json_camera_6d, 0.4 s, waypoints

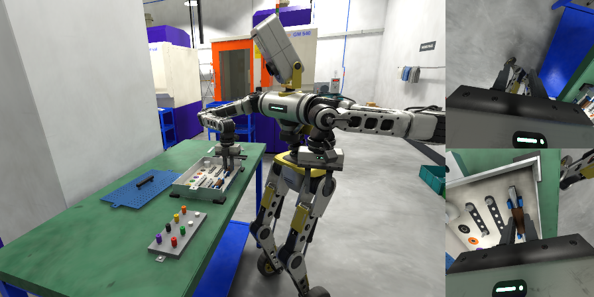R 29 96 1094, 6 95 32, 94 5 -32, 19. L 267 118 650, 5 95 31, -93 -7 35, 39. Base. Camera 478, -5 -95 -32
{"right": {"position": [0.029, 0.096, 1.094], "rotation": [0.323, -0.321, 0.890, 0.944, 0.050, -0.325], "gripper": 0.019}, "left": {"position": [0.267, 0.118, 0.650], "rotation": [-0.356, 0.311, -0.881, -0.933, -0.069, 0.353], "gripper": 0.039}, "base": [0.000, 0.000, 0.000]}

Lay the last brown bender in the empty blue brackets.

{"right": {"position": [0.029, 0.096, 1.094], "rotation": [0.323, -0.322, 0.890, 0.944, 0.050, -0.325], "gripper": 0.034}, "left": {"position": [0.267, 0.118, 0.650], "rotation": [-0.356, 0.311, -0.881, -0.933, -0.069, 0.353], "gripper": 0.039}, "base": [0.000, 0.000, 0.000]}
